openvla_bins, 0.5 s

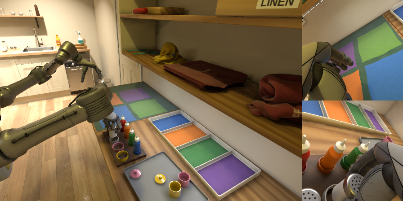R -223 168 963, -2 89 46, 96 15 -24, 36, tips 14 23 134, 26 75 135, 7 76 135, -11 46 60. L -406 -146 1129, -2 89 46, -78 27 -56, 104, tips 9 10 133, 25 -112 135, 7 -113 135, -11 -113 131. Base. Camera 699, 2 -89 -46

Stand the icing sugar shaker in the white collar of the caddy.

128 132 129 128 128 128 53 128 128 128 128 128 128 128 128 128 128 128 128 128 128 128 128 128 128 255 128 128 128 128 128 128 128 128 128 128 128 128 128 128 128
